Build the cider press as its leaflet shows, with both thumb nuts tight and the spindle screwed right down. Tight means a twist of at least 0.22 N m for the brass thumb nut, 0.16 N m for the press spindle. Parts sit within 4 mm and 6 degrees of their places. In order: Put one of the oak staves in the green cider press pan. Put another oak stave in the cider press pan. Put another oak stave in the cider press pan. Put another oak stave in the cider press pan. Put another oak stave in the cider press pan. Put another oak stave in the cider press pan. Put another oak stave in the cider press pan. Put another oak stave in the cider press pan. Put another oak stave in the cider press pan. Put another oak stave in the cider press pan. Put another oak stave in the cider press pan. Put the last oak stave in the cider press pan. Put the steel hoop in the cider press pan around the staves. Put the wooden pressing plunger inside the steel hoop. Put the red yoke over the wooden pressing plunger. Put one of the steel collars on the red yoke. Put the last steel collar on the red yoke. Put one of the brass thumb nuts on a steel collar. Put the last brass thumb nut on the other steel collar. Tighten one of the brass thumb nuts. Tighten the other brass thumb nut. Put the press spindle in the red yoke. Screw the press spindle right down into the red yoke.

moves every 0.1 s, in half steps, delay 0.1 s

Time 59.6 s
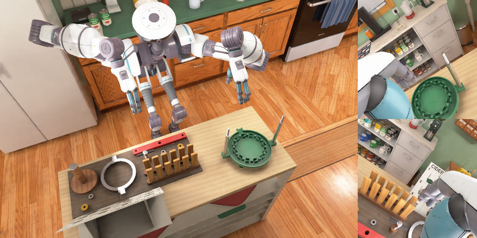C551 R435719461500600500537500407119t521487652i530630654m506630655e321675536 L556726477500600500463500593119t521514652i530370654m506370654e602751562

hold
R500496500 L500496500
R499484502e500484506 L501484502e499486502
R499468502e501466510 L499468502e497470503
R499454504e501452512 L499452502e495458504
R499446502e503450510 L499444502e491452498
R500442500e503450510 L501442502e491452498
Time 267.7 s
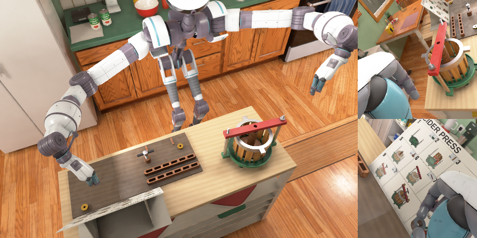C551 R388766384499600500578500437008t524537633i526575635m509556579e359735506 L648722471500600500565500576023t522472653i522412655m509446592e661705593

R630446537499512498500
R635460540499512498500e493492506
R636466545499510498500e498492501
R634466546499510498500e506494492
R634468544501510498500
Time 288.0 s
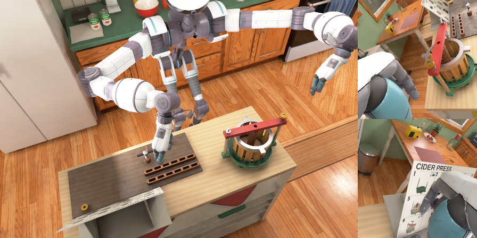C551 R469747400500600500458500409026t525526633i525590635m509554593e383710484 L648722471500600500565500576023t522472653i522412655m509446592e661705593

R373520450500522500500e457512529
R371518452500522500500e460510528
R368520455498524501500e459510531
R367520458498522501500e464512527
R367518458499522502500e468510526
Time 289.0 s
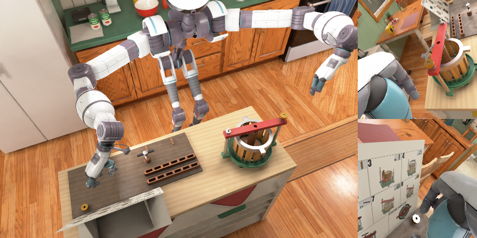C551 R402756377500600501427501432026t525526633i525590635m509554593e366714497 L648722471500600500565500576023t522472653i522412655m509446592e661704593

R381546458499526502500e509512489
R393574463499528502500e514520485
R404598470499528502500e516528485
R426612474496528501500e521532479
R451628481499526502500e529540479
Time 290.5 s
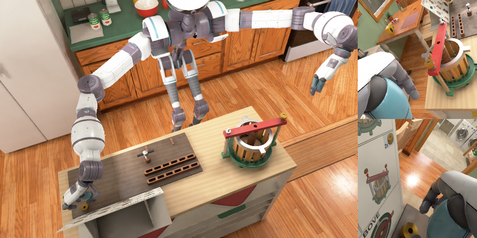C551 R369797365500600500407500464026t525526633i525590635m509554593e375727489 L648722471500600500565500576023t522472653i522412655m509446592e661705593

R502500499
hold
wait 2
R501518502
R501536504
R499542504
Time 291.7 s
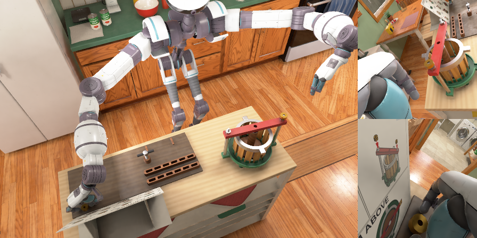C551 R369807366500600500407500464026t524526633i525589635m509554593e376731489 L648722471500600500565500576023t522472653i522412655m509446592e661705593

Ri500499500m499500500
Ri500498500m500500499
R500500500t500500501i500499501m500500501
Rt499503500i500496500
Rt500504500i501495500
Rt500505500i501495500
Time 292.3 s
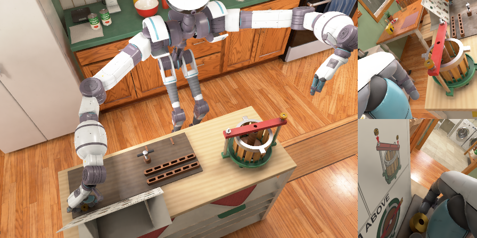C551 R369808366500600500407500464021t524529633i525586635m508554593e376732489 L648722471500600500565500576023t522472653i522412655m509446592e661705593

Ri501495500
Rt500502500i500501500
Rt500498499i500499499
Rt500501499i500496499m500500498
Rt500504498i501493497m500499496
Ri501494498
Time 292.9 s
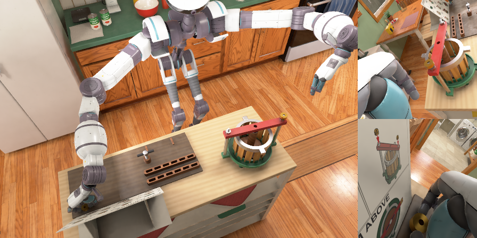C551 R369808366500600500407500464016t524532633i526582635m508554592e376732489 L648722471500600500565500576023t522472653i522412655m509446592e661705593

Rt500507498i501493498m500500496
Rm500500496
Rm500500496
Rm500500496
Rm500500496
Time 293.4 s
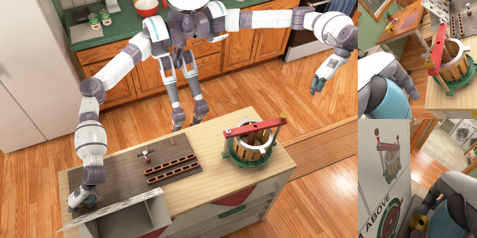C551 R369808366500600500407500464013t524534633i526581635m508554586e376732489 L648722471500600500565500576023t522472653i522412655m509446592e661705593

hold
Rm500500496
hold
R498500501
Rm500502499
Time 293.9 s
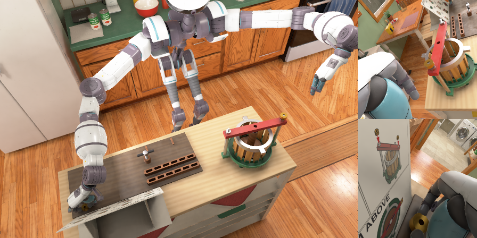C551 R369808366500600500407500464013t524534633i526581635m508554580e376732489 L648722471500600500565500576023t522472653i522412655m509446592e661705593

R498500501
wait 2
R500492500
R500482500
R502476499
R502470499500498500500e496482501
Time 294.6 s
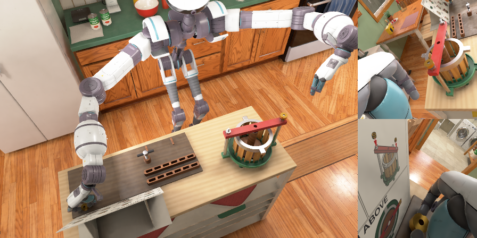C551 R369806366500600500407500464014t524534633i526581635m508556579e376731489 L648722471500600500565500576023t522472653i522412655m509446592e661705593

R504452499500492500500
R507428502500484500500
R519402509500476500500
R531382514500470500500
R550372521499466498500e461458530
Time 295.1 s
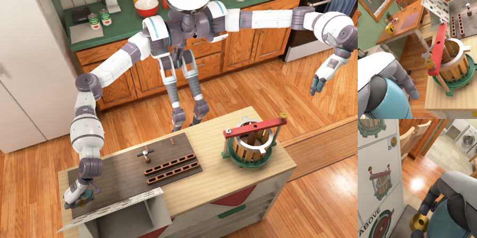C551 R370792366500600500411500455014t524534633i526581635m508556579e371725492 L648722471500600500565500576023t522472653i522412655m509446592e661705593

R565376529501466498500e464458534
R581388534502466499500
R597406538502466499500
R614430546502466499500
R625452551502468499500e492486509
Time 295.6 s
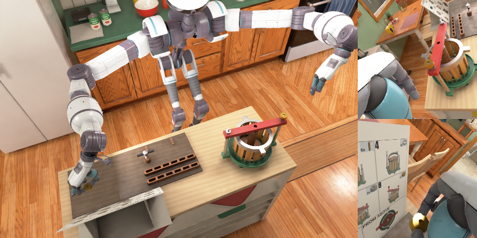C551 R388763374499600499428499431014t524534633i526581635m508556579e363717500 L648722471500600500565500576023t522472653i522412655m509446592e661705593

R632466553501470498500e500488500
R634472550501470498500e503488497
R633480548504472499500e513494488
R634480546502472499500e520492482
R634476546501472498500e523490479
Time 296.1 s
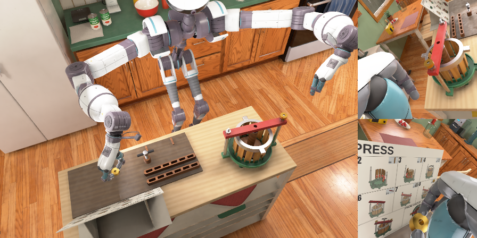C551 R419754386499600499448499415014t524534633i526581635m508556579e363715500 L648722471500600500565500576023t522472653i522412655m509446592e661705593

R634478550501472498500e528488475
R634474550504472499500e531488472
R636472550504472499500e542486465
R635472548502472499500e546486464
R634470546501472498500e549484463
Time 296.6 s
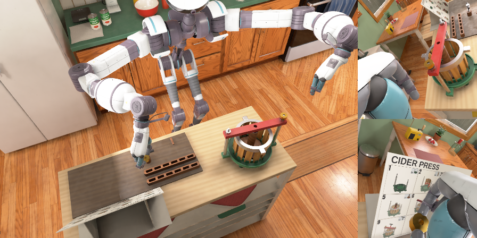C551 R453747398499600500470500405014t524534633i526581635m508556579e370712494 L648722471500600500565500576023t522472653i522412655m509446592e661705593

R631472547501472498500e551480462
R628478552502472499500e554484463
R625478551500472500500e558484464
R625476549500472500500e562484463
R629472548501472498500e568484463
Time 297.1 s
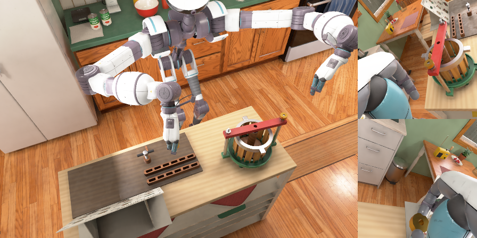C551 R486741410499600500494500400014t524534633i526581635m508556579e383707485 L648722471500600500565500576023t522472653i522412655m509446592e661705593

R633472548501472498500e577478463
R633474546502472499500e583478463
R634472544500472500500e585482464
R631472543499472498500e588482468 Le499494502
R625476542499472498500e586482473 Le499504498
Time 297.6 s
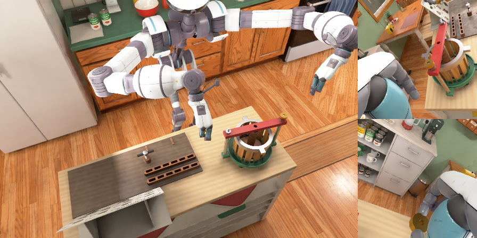C551 R518734422499600500518500402014t524534633i526581635m508556579e403702475 L648722471500600500565500576023t522472653i522412655m509446592e661704593

R603492538502474499500e571494479
R580502531499478498500e548502486
R546536522501484498500e522516491
R520552513499488498500
R504542505
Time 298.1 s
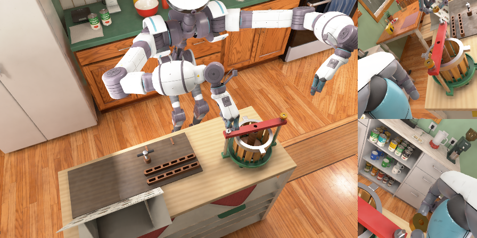C551 R543734430499600500538500407014t524534633i526581635m508556579e419701470 L648722471500600500565500576023t522472653i522412655m509446592e661705593

R498518501499496498500
hold
hold
hold
R502500499
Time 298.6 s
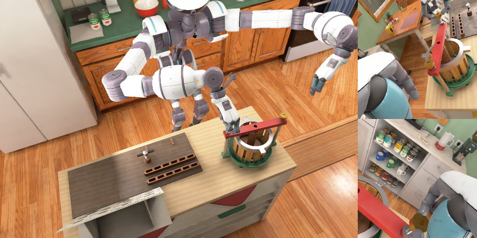C551 R543739431500600500541500409014t524534633i526581635m508556579e418704470 L648722471500600500565500576023t522472653i522412655m509446592e661705593

R502502501
R501504502
R499506504
R499506502
R499506502
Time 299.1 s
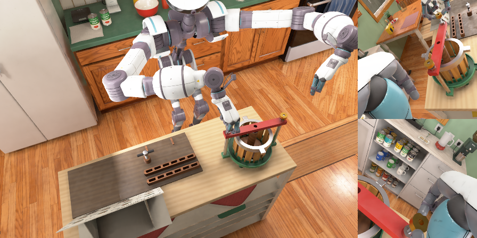C551 R543740431500600500541500409014t524534633i526581635m508556579e418705470 L648722471500600500565500576023t522472653i522412655m509446592e661705593

R498506501
R501508502t501505499i501492497m500500499
R501508502
R501508502
R500514500
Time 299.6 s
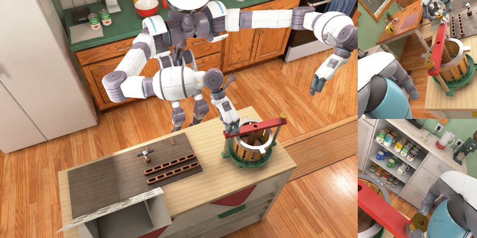C551 R543741432500600500541500409014t524534633i526580635m508556578e418705470 L648722471500600500565500576023t522472653i522412655m509446592e661705593

R502518499
R502520499501500502500
R500522500
R500522500501500502500
hold
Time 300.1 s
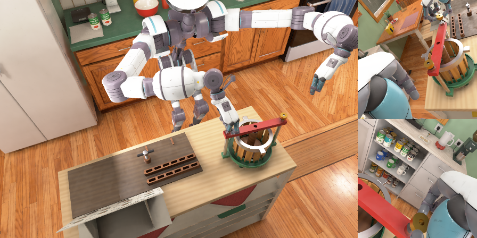C551 R543742432500600499541499409014t524534633i526580634m508556578e418706470 L648721471500600500565500576023t522472653i522412655m509446592e661705593

hold
hold
R501510498503500503500
R503508495504500505500
hold
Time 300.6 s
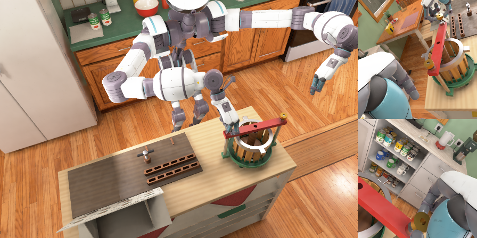C551 R543743432500600500541500409014t525534633i526580634m508556578e418706470 L648722471500600500565500576023t522472653i522412655m509446592e661705593

R501510498
R501512498
R499514498
R499516498
R499518498
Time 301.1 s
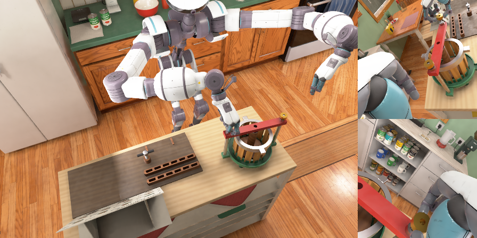C551 R543743432499600500541501409014t525533634i526580634m508556578e419706469 L648721471500600500565500576023t522472653i522412655m509446592e661705593

R501520498
R501522496
Rt501506497i501494499
hold
R501506498t501508497i501495499
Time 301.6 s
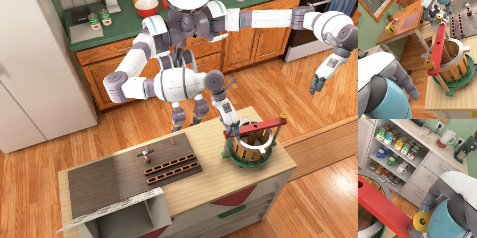C551 R543745432498600501541501409012t525534633i526577634m508556578e419707469 L648722471500600500565500576023t522472653i522412655m509446592e661705593

Rt500507498
hold
Rt500503499i500497499
Rt500499500i500499499
Ri500500499
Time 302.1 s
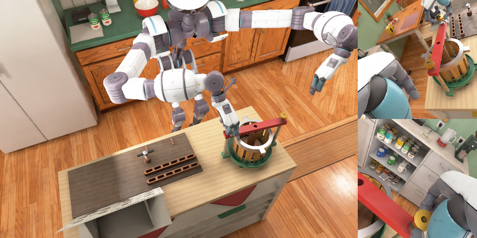C551 R543746432498600501541501409010t525536633i527577635m508556578e419707469 L648721471500600500565500576023t522472653i522412655m509446592e661705593

Rt500498500i500501499
R501502498t500498500
Ri500501500
Rt500498499i500502500
hold
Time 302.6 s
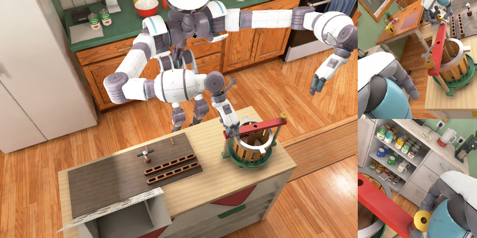C551 R543746431498600501541501409014t525532633i526578634m508556578e419707469 L648722471500600500565500576023t522472653i522412655m509446592e661705593

Rt501497500i500503500
Rt501498500
Rt500497500i499504500m500499502
Rt499497500i499506500m500499507
Rt499499501i499506501
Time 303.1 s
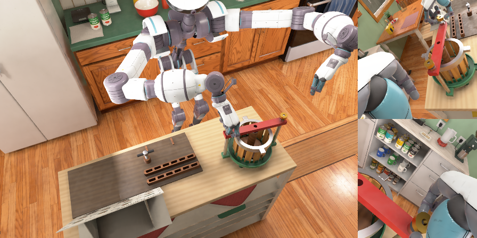C551 R543746431498600501541501409019t525529632i526582634m508556579e419707469 L648722471500600500565500576023t522472653i522412655m509446592e661705593

Rm500500507
Rm500500507
Rm500500507
hold
hold
